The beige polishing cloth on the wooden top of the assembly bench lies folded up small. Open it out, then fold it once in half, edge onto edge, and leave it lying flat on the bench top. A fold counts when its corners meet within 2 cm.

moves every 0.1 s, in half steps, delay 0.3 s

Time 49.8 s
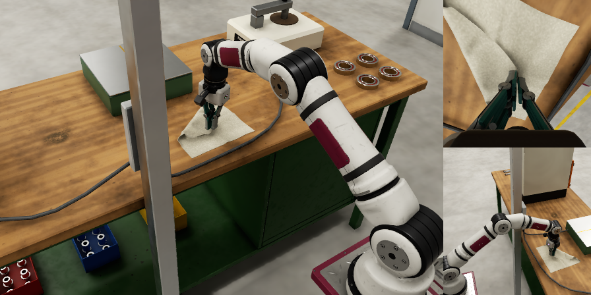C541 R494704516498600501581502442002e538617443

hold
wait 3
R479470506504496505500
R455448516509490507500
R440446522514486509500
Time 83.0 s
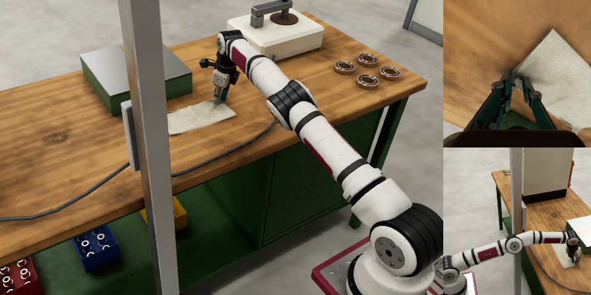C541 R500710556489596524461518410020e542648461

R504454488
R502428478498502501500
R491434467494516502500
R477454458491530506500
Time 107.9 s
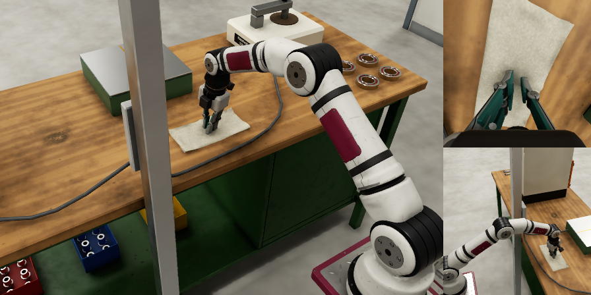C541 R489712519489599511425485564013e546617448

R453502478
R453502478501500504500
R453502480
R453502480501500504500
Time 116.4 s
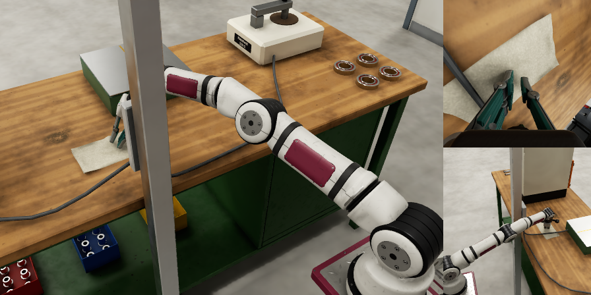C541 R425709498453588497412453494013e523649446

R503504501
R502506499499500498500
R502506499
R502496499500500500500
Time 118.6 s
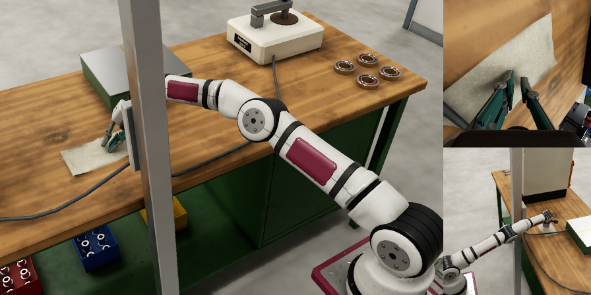C541 R415711494437578495423437494012e525649448

R459500478496496523500
R457500474498494522500
R457500474498496522500
R461500477498496522500
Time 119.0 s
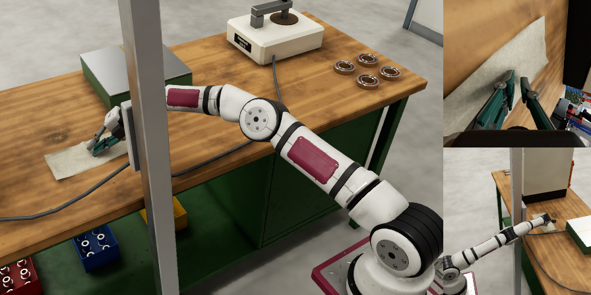C541 R407711490426567492433426494012e525653449

R464500480497496520500
R480500488499498513500
R493500494
hold
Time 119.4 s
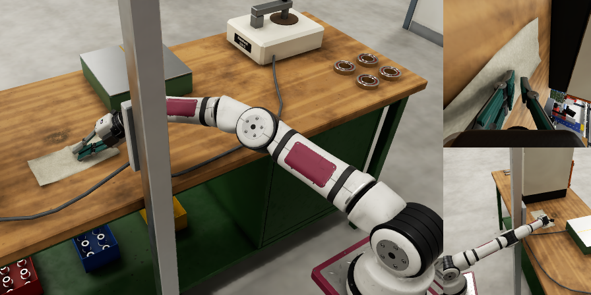C541 R398712485417555489445417493012e523661448

hold
R506460500
R513424501
R538420515500500496500
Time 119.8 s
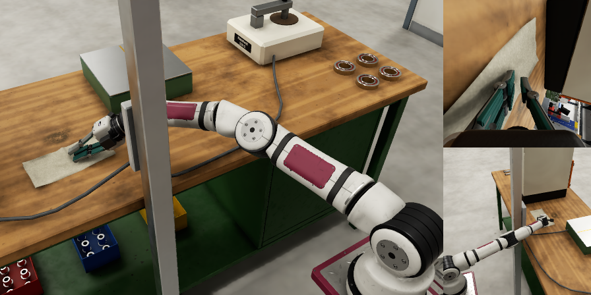C541 R397712485416553489448415493012e523662449

R562444525500500489500
R575456533501502487500
R580462533503502486500
R583466536504502488500
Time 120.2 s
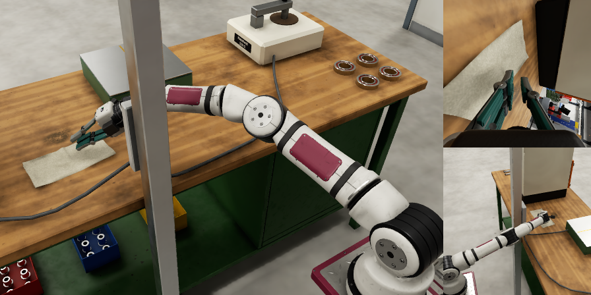C541 R406697489418557490443418493013e530648452

R580466535502502488500
R582466534501502487500
R575468531501502487500
R549478520
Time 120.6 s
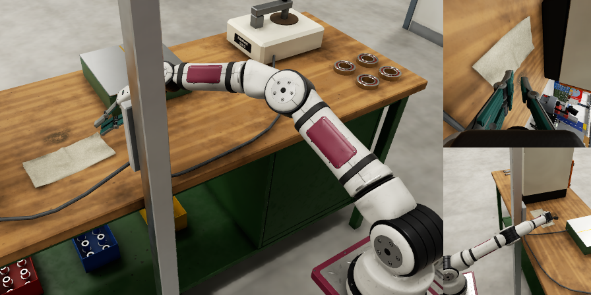C541 R424690497424564493436424493013e542633456

hold
R501498497
hold
R509494501501502497540
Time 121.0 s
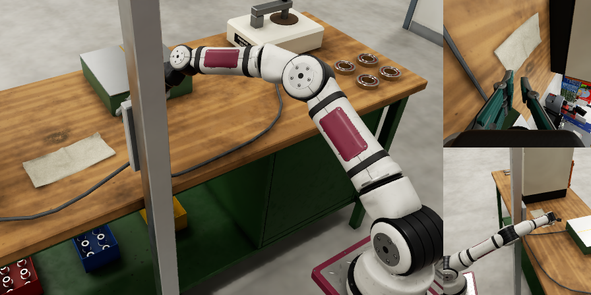C541 R432687501427568494432427493013e548627456

R544478508500508489540
R581462515500514483540
R601454521499516481540
R600456519498516479540
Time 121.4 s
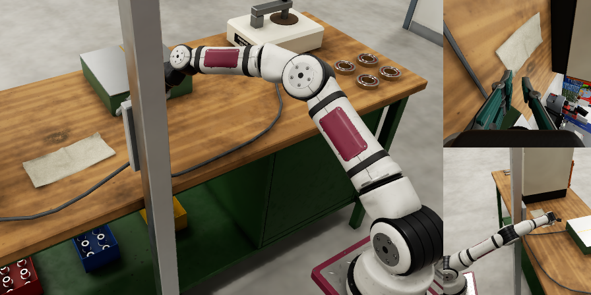C541 R435686502429571496429429495038e550624455

R602456520499518477540
R595458516499516477528
R558472510499510486500
R520488503
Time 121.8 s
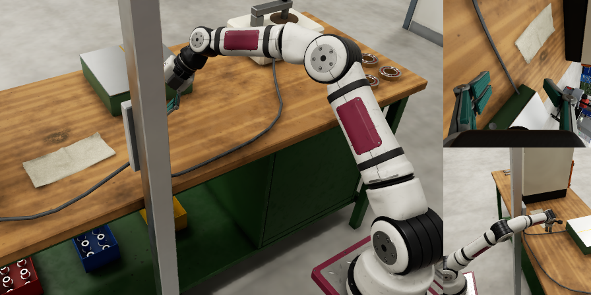C541 R460675507443582505419442506113e560608449

hold
hold
hold
hold
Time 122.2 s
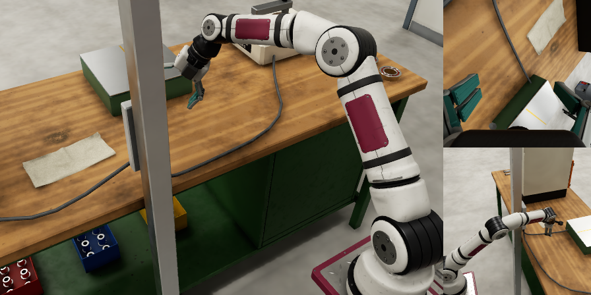C541 R465673508446584506416446509120e562604446

hold
hold
hold
hold
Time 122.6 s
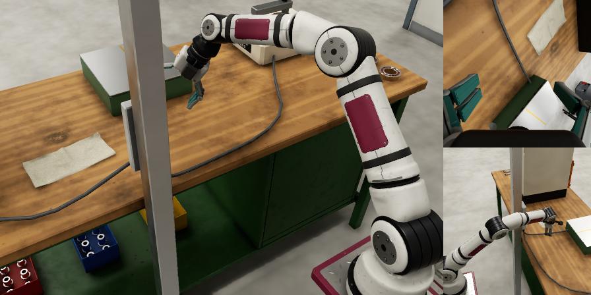C541 R464673508446584506416446509120e561604446

hold
hold
hold
hold
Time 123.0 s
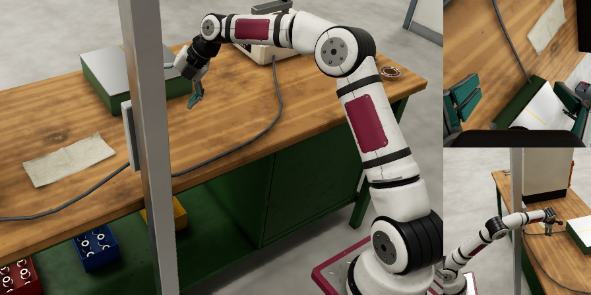C541 R464673508446584506416446509120e561604446

done
